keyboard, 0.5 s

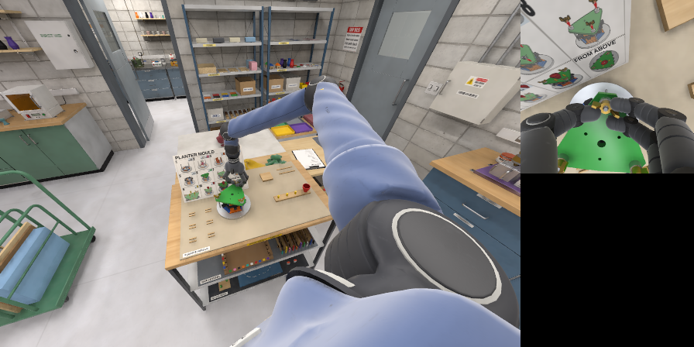R -145 743 763, 0 100 0, 99 0 -17, 10, tips 0 -21 159, 15 13 161, -15 9 161. Base. Camera 1731, 0 65 76, 100 0 0

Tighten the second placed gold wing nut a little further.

> a1 e3 x10 thumb 0 11 -5 index 0 -7 -4 middle 0 -5 -5
